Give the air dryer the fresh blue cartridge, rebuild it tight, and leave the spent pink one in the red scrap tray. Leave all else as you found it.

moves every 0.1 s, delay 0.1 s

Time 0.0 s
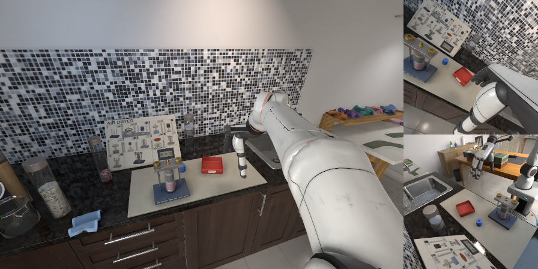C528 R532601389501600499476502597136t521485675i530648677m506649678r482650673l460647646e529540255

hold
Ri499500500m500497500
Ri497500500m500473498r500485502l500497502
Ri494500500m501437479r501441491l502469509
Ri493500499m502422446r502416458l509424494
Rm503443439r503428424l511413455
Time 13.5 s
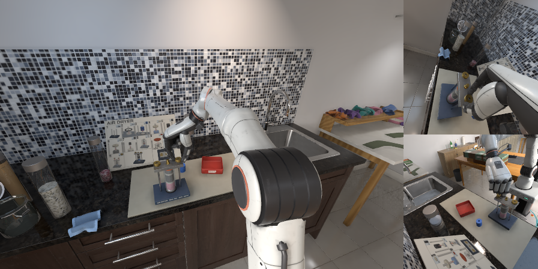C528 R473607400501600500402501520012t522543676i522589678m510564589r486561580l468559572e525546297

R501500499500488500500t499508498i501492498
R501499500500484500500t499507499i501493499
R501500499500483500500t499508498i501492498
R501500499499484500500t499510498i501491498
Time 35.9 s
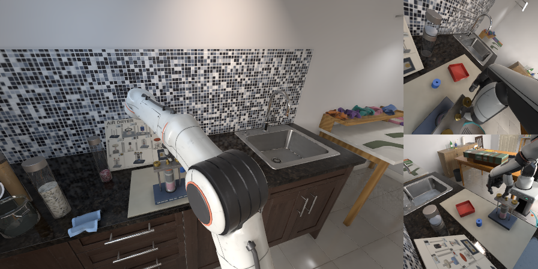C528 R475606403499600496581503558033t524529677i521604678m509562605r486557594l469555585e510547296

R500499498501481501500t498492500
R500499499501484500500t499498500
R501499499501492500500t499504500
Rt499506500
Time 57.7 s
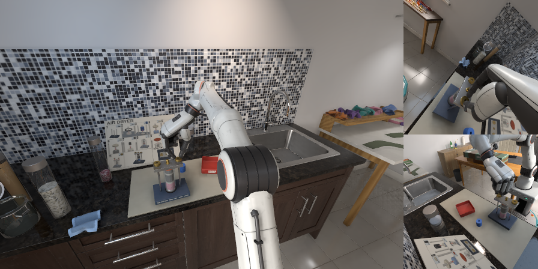C528 R471604401500600503405501469011t522542675i524586677m509562597r485558587l469557577e521555315

Rt500495500i499512501r500500503l500500503
Ri499511501r500500503l501499503
Ri498512501r500500503l500500502
Ri498514501r500499502l501500502
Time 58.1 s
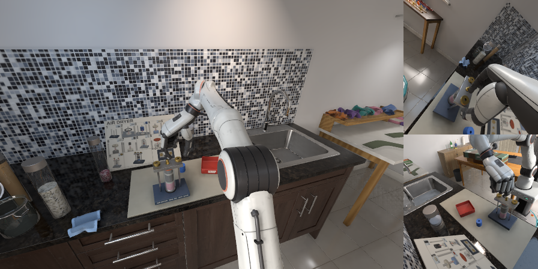C528 R472603401500600503405501469031t521528676i522598677m509562605r486558592l470556583e521555315

Ri498515501r500499502
Ri498516501
Ri498516501
Ri498517502
Ri498517502
Ri499518502
hold
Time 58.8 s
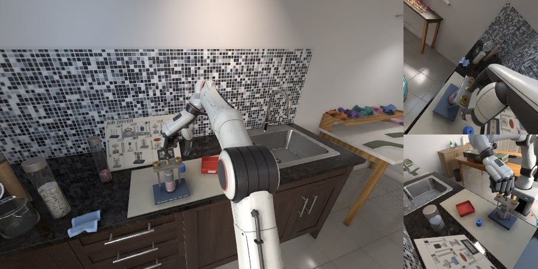C528 R472603402500600503405501469032t521528676i521601677m509562605r486557594l470556585e521555315

Ri499518501
Ri499518501
Ri499519501
hold
Ri499520501
hold
Ri499521501
hold
Ri499522501
hold
Ri499523500
R495502496
Ri498523500
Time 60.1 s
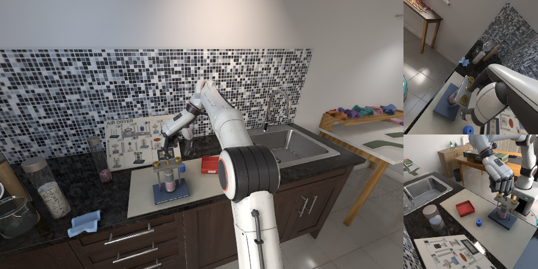C528 R472603402500600504405501469033t521528676i522603678m509562605r486557594l470556585e521555315

hold
Ri501489500
Ri501481500
Ri501482500
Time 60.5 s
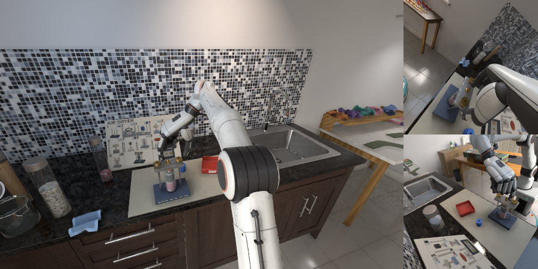C528 R471604401500600503405501469044t521528676i520623678m509562605r486557594l470556585e522555315

R501499499500501500500i501489500
R503500499500507500500i501490500
R504500499500513500500i502490499
R505500499500515500500i502491499
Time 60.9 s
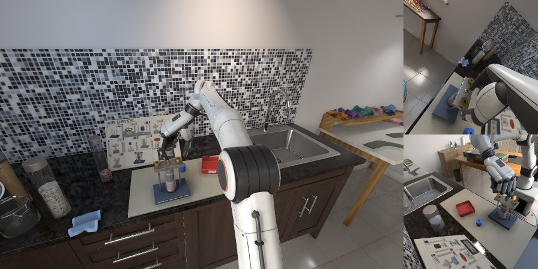C528 R471603401500600503403501476036t522528676i520609679m509562605r486557594l470556585e523553312

R504500499501516500500i502493499
R503500499501516500500
R502498498501516500500i499502500
R502499498501517500500i499504500
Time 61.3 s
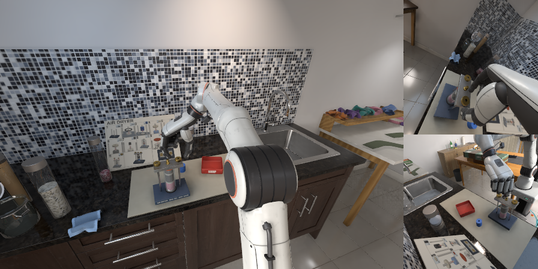C528 R472604401501600502400501496032t521528676i523601677m509562605r486557594l470556585e524549305

R502499498501517500500
R502498498501517500500
R502498499501518500500
R501499499501519500500
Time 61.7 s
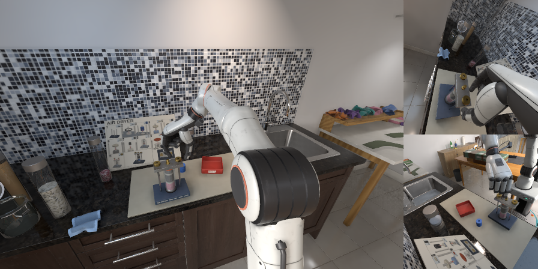C528 R473604401502600501403502522034t521528676i522604678m509562605r486557594l470556585e525545296

R501499498501520500500
R501499498501520500500
R501498499501521500500
R500499499501524500500
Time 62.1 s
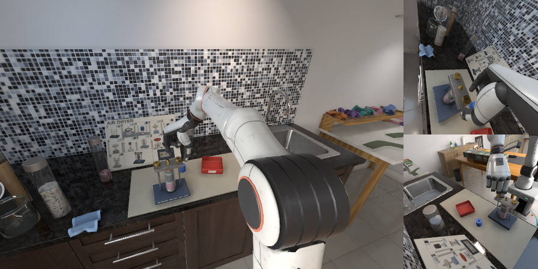C528 R473604401503600500414502551034t521528676i522604678m509562605r486557594l470556585e526542287

R500499498501526500500
R500498498501526500500
R500498499501522499500
R500499500501518499500
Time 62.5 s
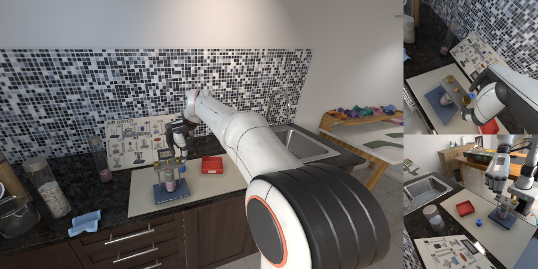C528 R473604401502600499439502579034t521528676i522604678m509562605r486557594l470556585e527541279

R500499500501517499500
R500499499501516499500
R501499499501516499500
R501499499500516500500
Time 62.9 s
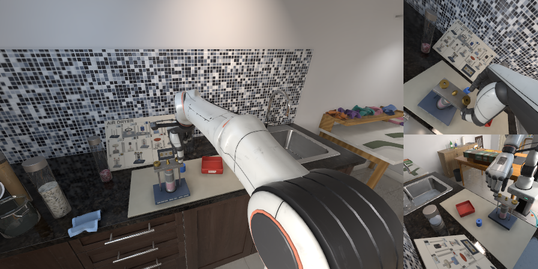C528 R473604402503600499466502594034t521528676i522604678m509562605r486557594l470556585e527540276

R500499499500515500500
R501500499500515499500
R501500499500515499500
R501499500500516499500
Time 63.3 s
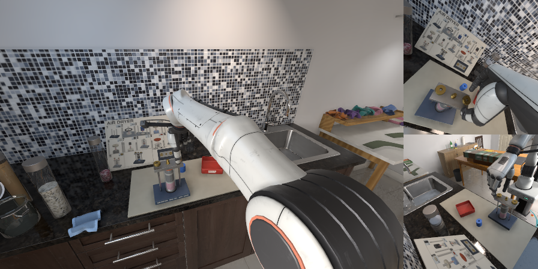C528 R473604402502600498490502599034t521528676i522604678m509562605r486557594l470556585e526540276

R500499500500517499500
R500500499500519499500
R501500499500520499500
R501500500499520499500
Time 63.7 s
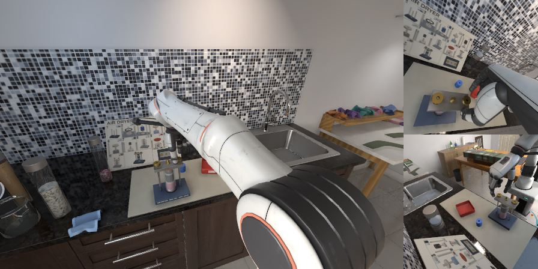C528 R473603402502600498518502598034t521528676i522604678m509562605r486557594l470556585e523541279

R501499500499519499500
R500500499499518499500
R501500499499518499500
R501500499499517499500
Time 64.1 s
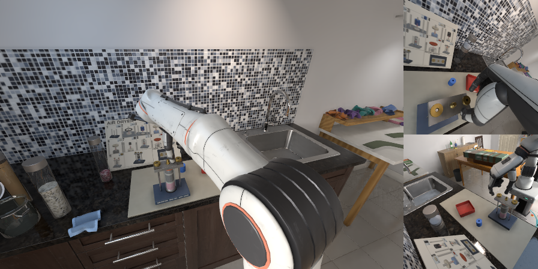C528 R473603402501600497543502590034t521528676i522604678m509562605r486557594l470556585e520542283

R501500499499516499500
R500500499499509500500
R500500499499503500500
hold
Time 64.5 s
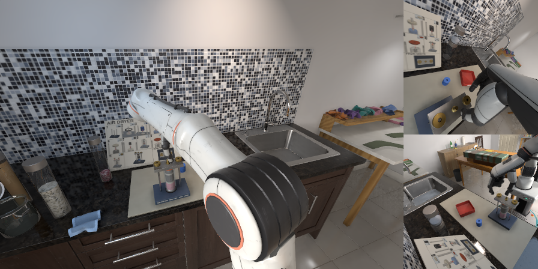C528 R473603402500600497561502579034t521528676i522604678m509562605r486557594l470556585e515544288

hold
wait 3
Rt500503500i500499500
Rt500505500i500497500
hold
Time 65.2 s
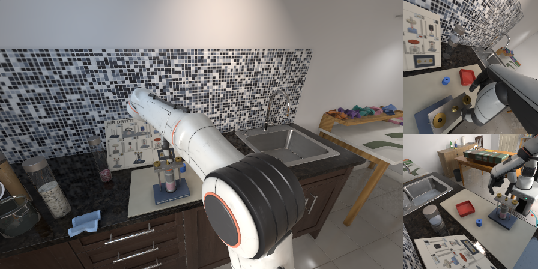C528 R473603402501600496562503579033t521529676i522604678m509562605r486557594l470556585e515544288

Rt500504500i500497500
Rt500503500i500497500
hold
Rt500503500i500497500
hold
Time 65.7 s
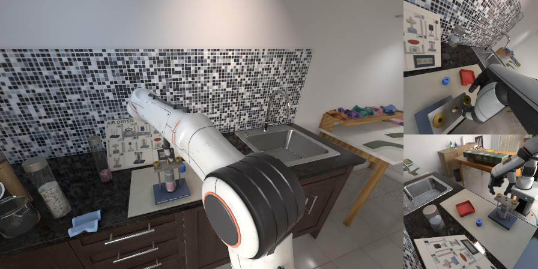C528 R473603402501600496562503579022t522536676i522598678m509562605r486557594l470556585e515544288

Rt499503500i499497500
Ri499497500
Rt500503500
Rt500503500i500496500
Rt500503500
Rt500503500i500496500
Rt500503500i500496500
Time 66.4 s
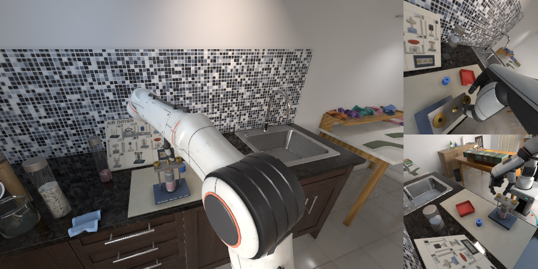C528 R473603402501600496562503579017t521540676i522595678m509562605r486557594l470556585e515544288

Rt500503500i500496500
Rt500503500i500496500
Rt500503500i500496500
Rt500503500i500496500
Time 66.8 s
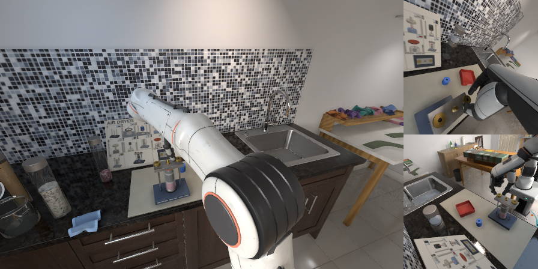C528 R473603402501600496562503579011t521544676i522590678m509562605r486557594l470556585e515544288

Rt500503500i500496500
Rt500503500i500496500
Rt500503500i501496500
Rt500503500i501495500
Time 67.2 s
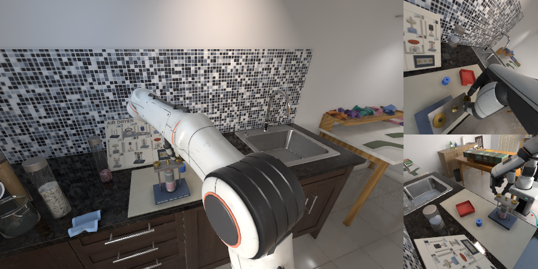C528 R473603402501600496562503579006t522547676i522586678m509562605r486557594l470556585e515544288

Rt500503500i501495500
Rt500503500i500495500
R501500499t499503501i500494500
Rt499503501i500494500
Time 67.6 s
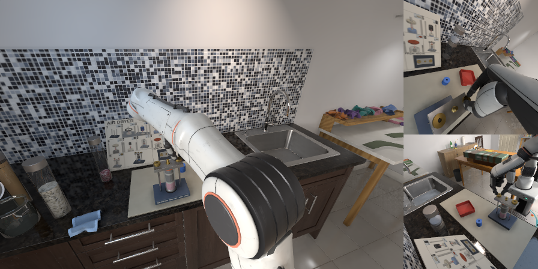C528 R473603402501600496562502579000t522551676i523582679m509562605r486557594l470556585e515544288

Rt500504500i501493499
R501500499t500506499i501493499
Rt500506499i500496499
Rt500501500
